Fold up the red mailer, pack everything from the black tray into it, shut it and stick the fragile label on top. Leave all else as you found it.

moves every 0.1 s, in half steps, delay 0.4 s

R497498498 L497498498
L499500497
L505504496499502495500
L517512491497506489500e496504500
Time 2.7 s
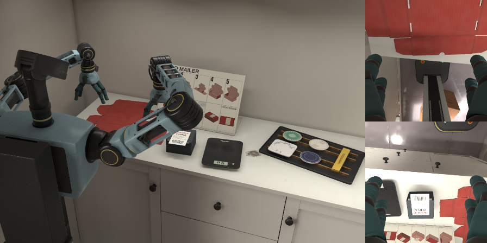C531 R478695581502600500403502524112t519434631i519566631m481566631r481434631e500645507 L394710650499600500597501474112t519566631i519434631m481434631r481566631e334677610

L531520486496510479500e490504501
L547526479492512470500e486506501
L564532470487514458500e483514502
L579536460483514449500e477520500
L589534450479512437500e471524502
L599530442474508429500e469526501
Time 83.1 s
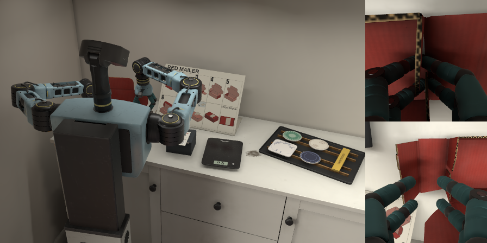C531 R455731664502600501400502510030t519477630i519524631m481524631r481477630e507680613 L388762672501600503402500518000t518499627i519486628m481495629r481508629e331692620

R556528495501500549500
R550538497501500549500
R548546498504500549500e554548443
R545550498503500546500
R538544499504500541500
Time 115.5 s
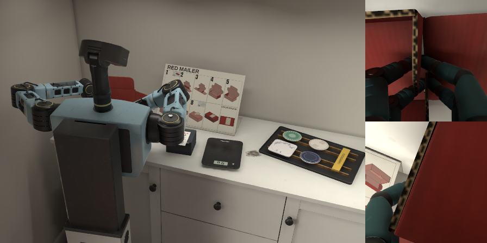C531 R440752671527550582407535509013t518488632i519517626m481502631r481480636e492684615 L388762672501600502402501518000t518499626i519485628m481495629r481507630e331693619

R498498503505500512500t500499500i500499500r500501500
R499492506499502522500t500498500i500502500m500502500r500498500
R497490510492504530500t500496500i500503500m500505500r500496499
R498492511486504536500t500490499i500512502m500517500r500488496
R499502509482502538500t500490498i500517503m500519500r500493496e545496494
R502512508483502537500t500492499i500519504r500499497e545506494
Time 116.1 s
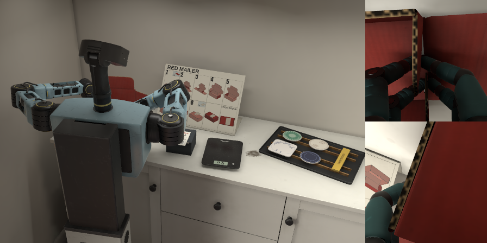C531 R440752671525551582406532509016t518487632i519519627m481502631r481479636e493684615 L388762672501600502402501518000t518499626i519485628m481495629r481507630e331693619

R503518506485500533500t500498500m500508500r500505498e541508494
R502522504490500524500t500501501i500506502r500505499e531514495
R502522501t500502500i500499500r500504499
R500522500i500497500
R498522499i500496500
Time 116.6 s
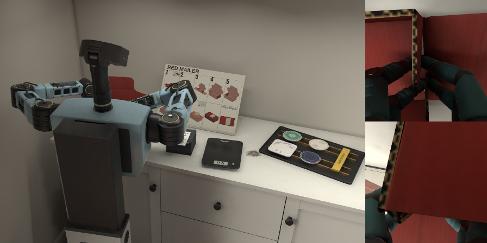C531 R439751673514562577401511509043t519475631i519535630m481520631r481471632e501684614 L388762672501600502402501518000t518499626i519485628m481495629r481507630e331693619

Rr500501500
R501510498
Ri500498500r500501500
Rt500504499i500492499m500493498r500507498
Rt500510497i500482498m500484495r500516495
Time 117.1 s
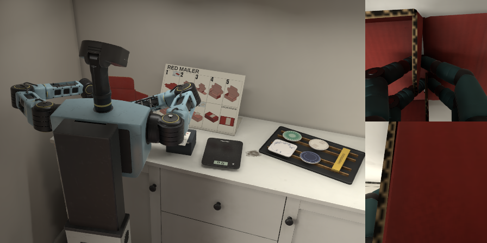C531 R439755673507567574400500509046t519477631i519539631m481523631r481476631e505687613 L388762672501600502402501518000t518498626i519485628m481495629r481507630e331693619

Rt500515495i500475495m500478491r500523491
Rt500511496i500484497m500486495r500518493
Rt500508498i500494499m500495499r500514496
Rt500504500i500505502m500503503r500508498
Rt500502500i500509502m500505503r500505499
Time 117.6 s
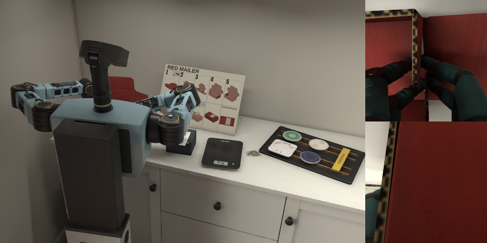C531 R439756673508567574400501510037t519480630i519532631m481517629r481480630e504687613 L388762672501600502402501518000t518499626i519485628m481495629r481507630e331693619

Rt500501500i500510502m500506503r500503499
Rt500501500i500508501m500505501r500502499
Rt500501500i500507501m500504501r500502500
Rt500501500r500502500
Rt500500499i500504501r500501500
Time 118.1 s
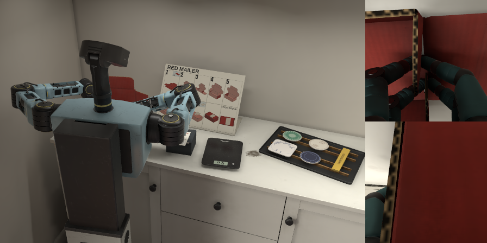C531 R440756673509567574401501510023t519482630i519521629m481512629r481482630e504687613 L388762672501600502402501518000t518499626i519485628m481495629r481507630e331693619

Rt500499500
Ri500502500m500501500
Rt500501500r500501500
R497502501t500501500i500501500m500501500
hold
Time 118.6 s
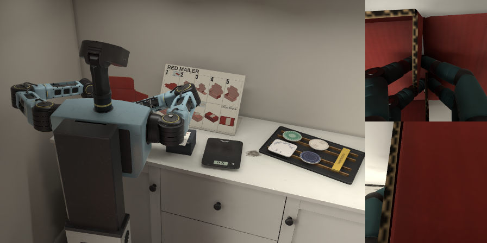C531 R440756673508567574400501510035t519480631i519531631m481517631r481480631e505687613 L388762672501600502402501518000t518498626i519485628m481495629r481507630e331693619

hold
R499508502
R499514502
R498520503
R499524502i500501500
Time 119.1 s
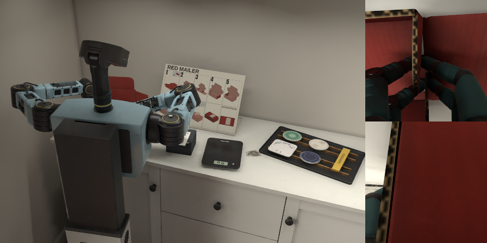C531 R439756673507567574400501509038t519479631i519533631m481519631r481479631e505687613 L388762672501600502402501518000t518498626i519485628m481495629r481507630e331693619

R499526502t500501500
R499526502r500502499
hold
hold
hold
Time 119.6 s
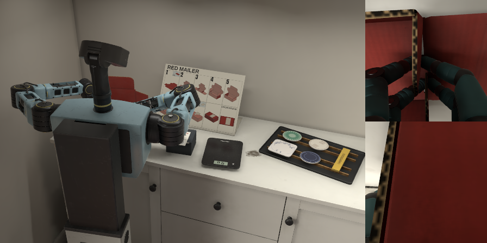C531 R439757673508568573400501510039t519479631i519534631m481519631r481478632e504688614 L388762672501600502402501518000t518498626i519485628m481495629r481507630e331693619

R502514504516498500500i500499500r500504499
R504510505528498500500t500503499m500499500r500505499
R504514505531498499500
R502520504528496500500
R503526502
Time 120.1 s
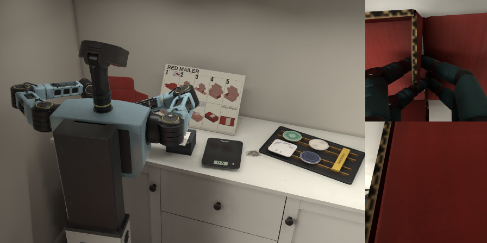C531 R439759673508568572401501511040t518478631i519534631m481519631r481477631e503689614 L388762672501600502402501518000t518498626i519485628m481495629r481507630e331693619

R503530502
hold
Ri500499500
Rt500504499m500499500r500506499
Ri500498500
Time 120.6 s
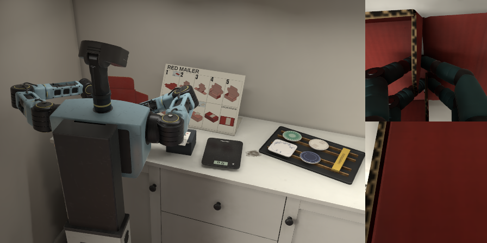C531 R439758674509563577401502511040t519478631i519533631m481518631r481477632e503690614 L388762672502600502402501518000t518498626i519485628m481495629r481507630e331693620

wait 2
R506522501i500501500
R506514501m500501500r500505499
R508508502t500503500
R508502502520498502500i500501500
R505502503i500501500m500501500r500504499
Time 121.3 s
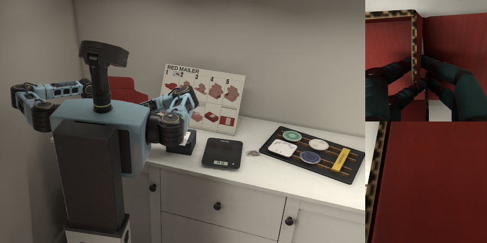C531 R439758674509563577401502510038t519478631i519532631m481517631r481476632e503690614 L388762672502600502402501518000t518498626i519485628m481495629r481507630e331693620

hold
Ri500501500
R504506500
hold
Ri500501500m500501500
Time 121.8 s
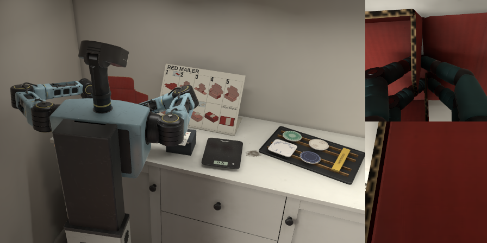C531 R439757674510562578401502511039t519478632i519533631m481518631r481477632e503690614 L387762672502600502402501518000t518498626i519485628m481495629r481507630e331693619

Ri500495500m500497500
Ri500498501m500493498
Ri500493499
Ri500493499m500493498
Ri500493499m500494498
Ri500493498m500494497
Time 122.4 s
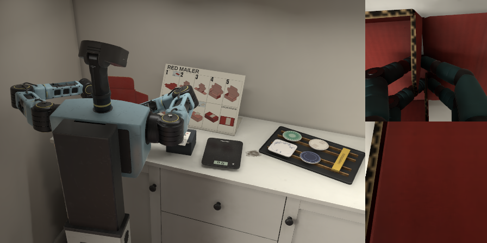C531 R439757674510560579401502512039t519478632i519533631m481518631r481477632e503690614 L387762672502600502402501518000t518498626i519485628m481495629r481507630e331693619

Ri500493498m500494497
Ri500493498m500494497
hold
hold
hold
